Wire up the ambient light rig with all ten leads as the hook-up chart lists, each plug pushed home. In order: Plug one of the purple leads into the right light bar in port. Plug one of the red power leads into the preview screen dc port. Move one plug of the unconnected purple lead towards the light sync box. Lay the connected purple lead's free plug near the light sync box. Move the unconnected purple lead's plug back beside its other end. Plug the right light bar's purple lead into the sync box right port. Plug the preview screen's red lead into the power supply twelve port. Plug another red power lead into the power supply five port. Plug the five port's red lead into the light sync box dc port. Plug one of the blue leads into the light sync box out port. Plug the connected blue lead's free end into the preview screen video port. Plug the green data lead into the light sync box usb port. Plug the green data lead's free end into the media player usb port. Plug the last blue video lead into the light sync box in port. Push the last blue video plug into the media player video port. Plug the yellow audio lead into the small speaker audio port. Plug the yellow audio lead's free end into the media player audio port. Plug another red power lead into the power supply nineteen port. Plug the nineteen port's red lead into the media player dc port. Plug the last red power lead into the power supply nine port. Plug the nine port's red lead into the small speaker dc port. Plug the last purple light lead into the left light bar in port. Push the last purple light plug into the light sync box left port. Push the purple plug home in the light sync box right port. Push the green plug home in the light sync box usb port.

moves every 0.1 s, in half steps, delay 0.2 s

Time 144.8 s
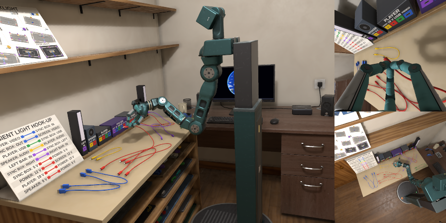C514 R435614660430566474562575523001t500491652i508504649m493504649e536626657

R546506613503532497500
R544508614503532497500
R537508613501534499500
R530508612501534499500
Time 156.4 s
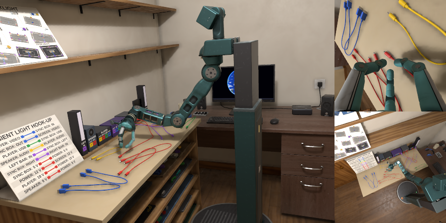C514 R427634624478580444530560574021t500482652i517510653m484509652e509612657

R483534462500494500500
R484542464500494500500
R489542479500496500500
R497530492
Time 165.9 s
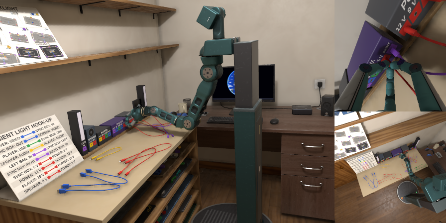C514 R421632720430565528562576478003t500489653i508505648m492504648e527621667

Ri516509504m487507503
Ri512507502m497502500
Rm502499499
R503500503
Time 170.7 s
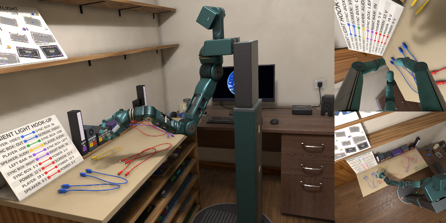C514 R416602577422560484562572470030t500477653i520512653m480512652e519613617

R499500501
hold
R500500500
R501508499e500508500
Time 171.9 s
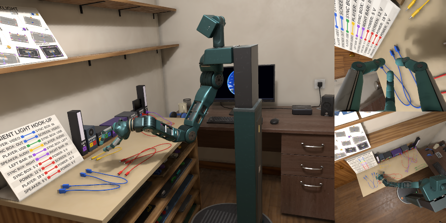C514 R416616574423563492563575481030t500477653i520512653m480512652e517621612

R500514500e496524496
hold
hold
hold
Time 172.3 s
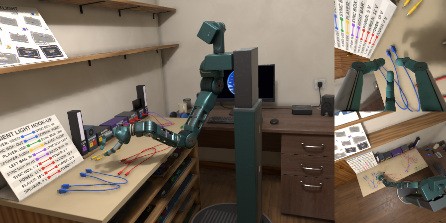C514 R416621574422563492563575481030t500477653i520512653m480512652e517629612

hold
R467524486511502485500
R437546471520504472500
R437554471524504468500
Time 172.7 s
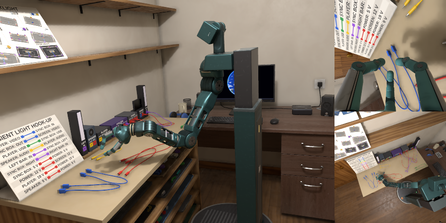C514 R415621574423564492564575481030t500477653i520512653m480512652e517629612

R455552481523504469500
R477530492513502480500
hold
hold
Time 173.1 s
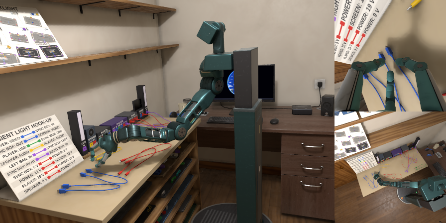C514 R403633569439579507579561491030t500477653i520512653m480512652e505612604

R500500500500500500500
hold
hold
R473516505
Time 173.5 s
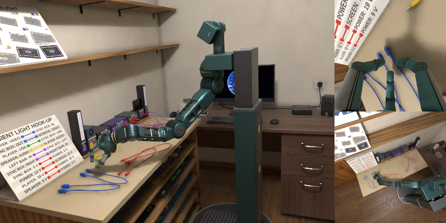C514 R403633569441580507580560491030t500477653i520512653m480512652e503610603

R452532510
R457540512
R472538507500502503500
R489526503
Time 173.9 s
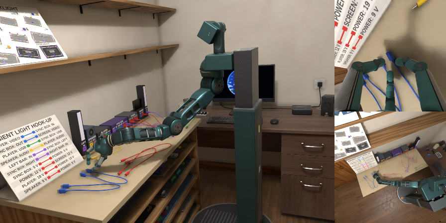C514 R397638570441580507580560491030t500477653i520512653m480512652e500605603

R497512500
hold
hold
Ri492495500m508495501
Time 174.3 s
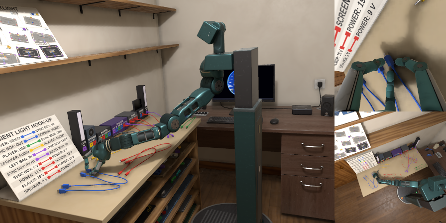C514 R394642571440579508579561490030t500477653i520512653m480512652e497600602

Ri484491492m516491492
Ri484491492m516491492
Ri485491491m516491491
Ri486492489m514492489
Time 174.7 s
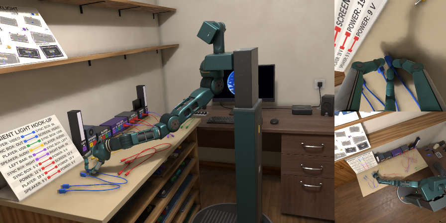C514 R394642571440579508579561490014t500477653i510506649m490506650e497600602

Rm514492489
Ri486492489
hold
hold
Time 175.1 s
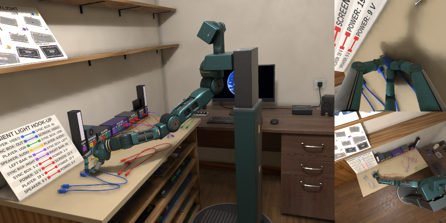C514 R394642571440579508579561490010t500477653i508504648m493504648e497600602

R500492500
R500478500
R500454500
R501440499
R501458499
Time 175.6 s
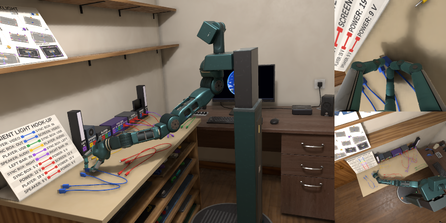C514 R394640571440579508579561490010t500477653i508504648m493504648e497601602

R500486500
hold
hold
R500498500t500509500i489494495m511494495
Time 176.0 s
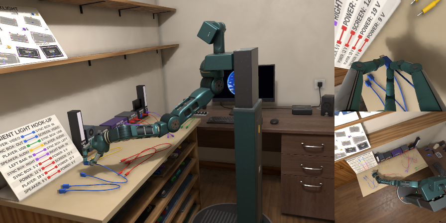C514 R395632571440579508579561490010t500477653i508504648m493504647e497601602

Rt500513500i486492489m514492489
Rt500512501
Rt500514498i485492488
Rt500513496
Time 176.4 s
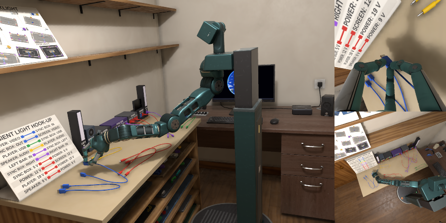C514 R394632571440579508579561490007t500482653i508504648m493504648e497601602

Rt500512492
Rt500500496
hold
hold
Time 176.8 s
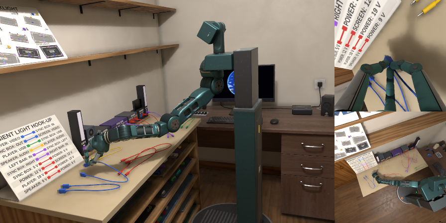C514 R394632571440579508579561490003t500489654i508505648m493504648e497601602

Rt500493502
Rt500490503
Rt500489504
Rt500494502
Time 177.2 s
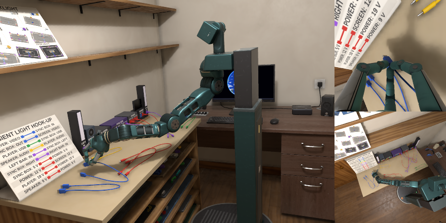C514 R394632571440579508579561490004t500486651i508505648m493504648e497601602

Rt500502500
Rt500507498
R500492500e499492501
R500478500e499478501
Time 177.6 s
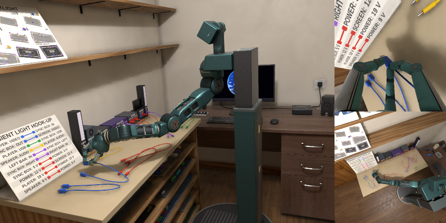C514 R394632571440579508579561490010t500477655i507504647m493504647e497601602

R500464500t500505498e499464501
R501454501t500507497e499458501
R501444501t500509496e499456501
R500450500t500510496e499456501
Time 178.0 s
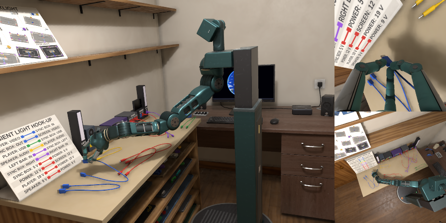C514 R394628570440579508579561490007t500481653i507504647m493504647e497596602

R500458500t500509497e499458501
R500458500t500507498e500458500
R500456500e500458500
R500458500e500458500
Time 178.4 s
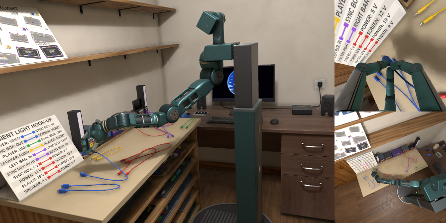C514 R394617571440579508579561490004t500486652i508504648m493504647e497587602

R500460500e500460500
R500460500e500462500
R500464500e500462500
R501464501e501462501
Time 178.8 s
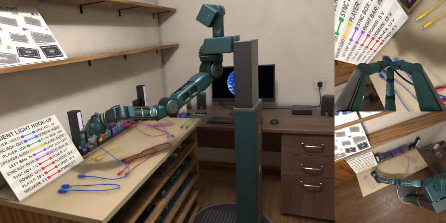C514 R394608571440579508579561490004t500487652i508504648m493504647e497578602

R501468501e501460501
R500480500e500470500
R500494500e500488500
hold
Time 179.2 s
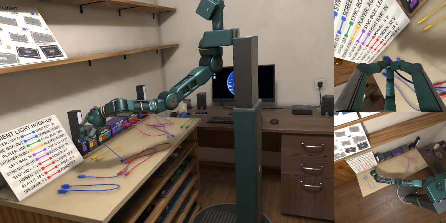C514 R394600571440579508579561490003t500487652i508504647m493504647e497569602

hold
hold
hold
hold
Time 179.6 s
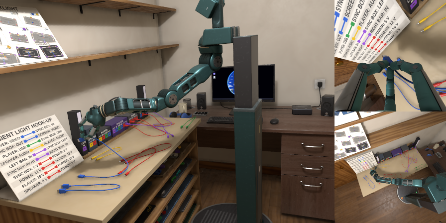C514 R394599571440579508579561490003t500487652i507504647m493504647e497568602

hold
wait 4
Rt500495501
Rt500492501
R503494503497500503500t500489502
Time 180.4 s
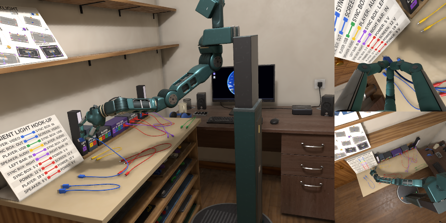C514 R394599571440579508579561490002t500488652i507504647m493504647e497568602

R510476509489500515500t500491501m514492489
R519458518481500526500t500499500
R531440531477500533500t500505499
R540424545475502536500
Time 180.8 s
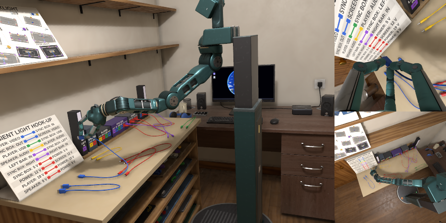C514 R395597571436577505576564488009t500477653i507504647m493504647e499573604

R549424565476504535500
R556434584479508532500t500506499
R559452601483510528500t500509498
R558468611488512522500t500512497
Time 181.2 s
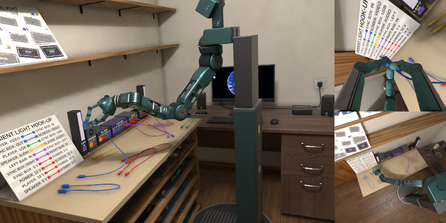C514 R403582580419558494558578475007t500480653i507504647m493504647e509590613

R556480614489514517500t500513496
R553488617492516514500
R553492617499520510500t500506497
R553494614507524507500
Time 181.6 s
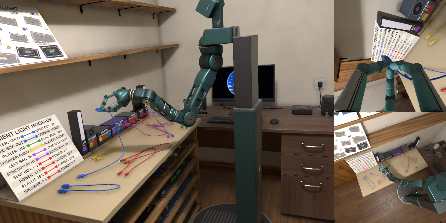C514 R415573603410543495541583462003t500487652i507504647m493504647e520603625

R553494614514528505500
R550494614518532501500
R546494616521534498500
R542496617525536496500
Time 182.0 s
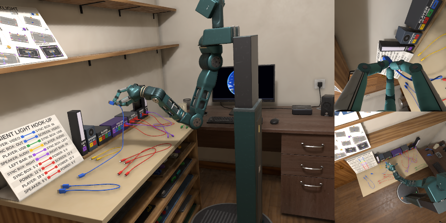C514 R427572628408537511530586459003t500488652i507504647m493504647e530610634

R542500617531538493500
R543502616532540489500
R541508609533538484500
R534512599536536482500
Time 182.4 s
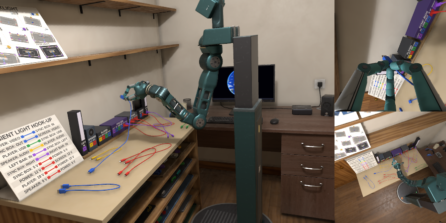C514 R437571654416535541523592469003t500488652i508504647m493504647e535612639

R526522590536532476500
R520532581537530472500
R513544574535526467500
R503552565534520466500
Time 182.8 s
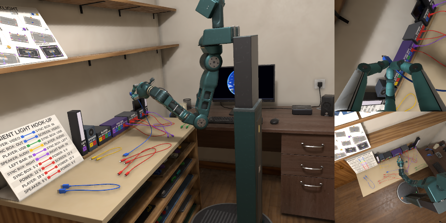C514 R445573677435530570530595487003t500488652i508504648m493504647e539613643

R497560557532516462500
R492566550532512459500
R488568543531508458500
R482572538529504456500
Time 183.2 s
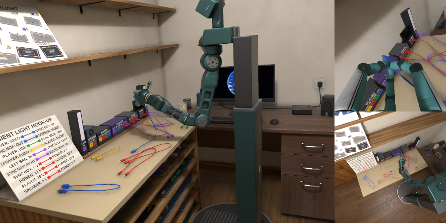C514 R447584692455524586553585504003t500488652i508504648m493504647e541614646

R476578532529502456500
R469586528527498456500
R458592522524496454500
R448594518522492452500
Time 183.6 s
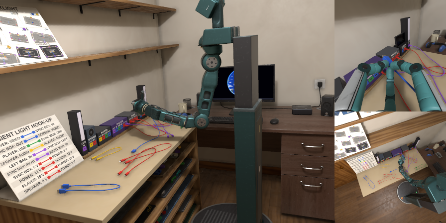C514 R443600701466515593577561519003t500488652i508504648m493504647e541614648

R437592515517492455500
R430588514508492459500
R431578516501496463500
R441568519496498469500
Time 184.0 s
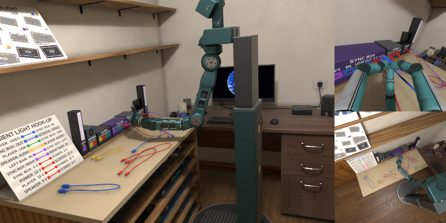C514 R432620705466511594592527530003t500488652i508505648m493504647e533612650

R462544514496500480500
R485520505497500492500
hold
hold
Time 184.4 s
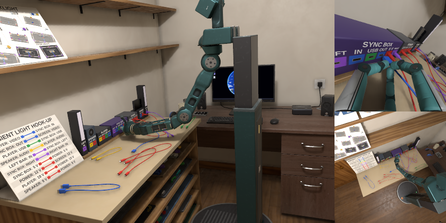C514 R420633709469517593595506531003t500488652i508505648m493504647e517605652

hold
R500500500500496500500
R503500500503492503500
R506500500503490506500
